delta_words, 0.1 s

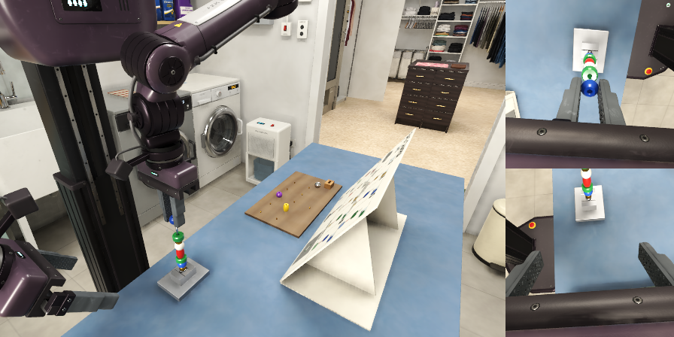R -250 349 298, 39 74 55, 81 0 -58, 110. L -150 336 436, 0 100 1, -81 -1 59, 19. Base. Camera 510, 0 47 88, 100 0 0

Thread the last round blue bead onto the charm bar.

R right 0 L right 1 down 1 away 1 tipaway 0 close 2 B500500500
